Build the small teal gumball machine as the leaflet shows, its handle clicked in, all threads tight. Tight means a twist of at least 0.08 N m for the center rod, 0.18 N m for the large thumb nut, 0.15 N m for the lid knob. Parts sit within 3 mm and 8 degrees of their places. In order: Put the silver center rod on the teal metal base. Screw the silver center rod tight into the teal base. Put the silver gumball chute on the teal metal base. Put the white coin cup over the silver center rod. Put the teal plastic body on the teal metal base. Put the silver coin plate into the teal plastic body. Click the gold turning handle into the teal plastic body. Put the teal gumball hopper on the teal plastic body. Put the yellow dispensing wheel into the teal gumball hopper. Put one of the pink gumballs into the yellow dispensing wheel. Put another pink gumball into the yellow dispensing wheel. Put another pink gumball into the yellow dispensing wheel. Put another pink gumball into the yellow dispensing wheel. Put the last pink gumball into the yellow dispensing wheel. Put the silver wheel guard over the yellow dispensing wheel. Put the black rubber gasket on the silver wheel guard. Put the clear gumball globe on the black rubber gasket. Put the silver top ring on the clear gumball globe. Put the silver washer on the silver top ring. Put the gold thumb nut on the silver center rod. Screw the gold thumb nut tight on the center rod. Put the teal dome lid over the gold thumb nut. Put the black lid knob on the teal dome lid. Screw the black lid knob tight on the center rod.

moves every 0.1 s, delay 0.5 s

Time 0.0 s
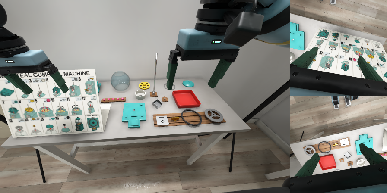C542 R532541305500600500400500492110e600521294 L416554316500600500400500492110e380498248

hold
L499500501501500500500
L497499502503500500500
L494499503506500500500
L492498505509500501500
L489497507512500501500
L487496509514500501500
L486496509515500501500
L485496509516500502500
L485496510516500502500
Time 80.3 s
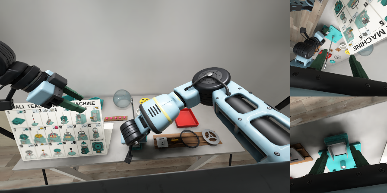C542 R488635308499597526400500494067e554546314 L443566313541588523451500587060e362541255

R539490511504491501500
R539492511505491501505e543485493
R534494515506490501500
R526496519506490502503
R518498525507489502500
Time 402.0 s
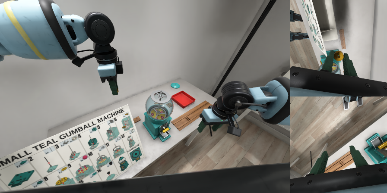C542 R573606308500600500400500493060e638540268 L472565330500600500477500597025e408513290

L522497504500483499500
L522497503501482499500e522493501
L521497503501482500500
L522496504500482500500
L521499504499483500500
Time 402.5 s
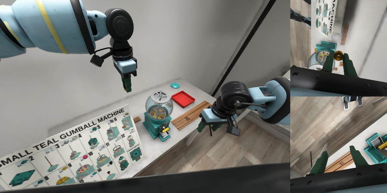C542 R573606309500600500400500493060e638540269 L485563333499600500446500584025e420510293

L520498503500483500500
L519498502501482500500
L517501501501482500500e519497499
L516503501500483500500
L515503502500483499500
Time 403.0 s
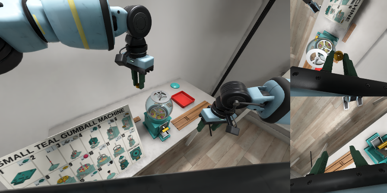C542 R573607309500600500400500493060e638540270 L497562335500600500421500561025e433509295

L514505502500482499500
L514504501500482500500
L514504500500483500500e517499498
L514504500500483500500
L514504501501483500500
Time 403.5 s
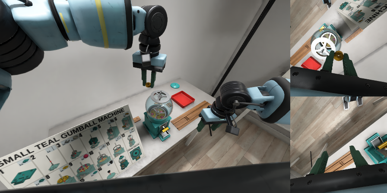C542 R573607310500600500400500493060e637540270 L507562337500600500404500528025e442508295

L512505501500485500500
L510503501500487500500
L507502500500490500500
L505502499500494500500
hold
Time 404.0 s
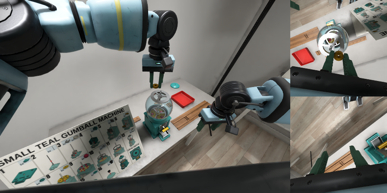C542 R573607310500600500400500493060e637540270 L514565337500600500400500498025e451509295

hold
hold
L500500500500489500500
L500499500500476500500e503494497
L501499500500463500500
